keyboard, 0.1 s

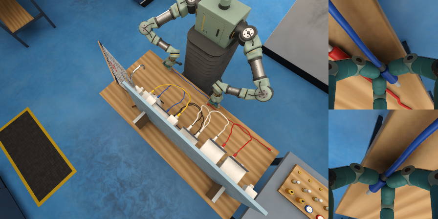R -36 1286 864, -25 95 16, -70 -7 -71, 9, tips 0 -15 132, 9 8 130, -5 10 130. L 355 1288 482, 10 98 -19, 70 7 71, 9, tips 0 15 131, 9 -7 130, -5 -9 130. Base. Camera 1301, -5 94 33, 100 5 0

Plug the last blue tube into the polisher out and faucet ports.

R> r8 x9 thumb 0 1 -1 index -2 0 -1 middle 2 0 -2 L> r8 x9 thumb 0 -1 -1 index -2 0 -2 middle 1 1 -1
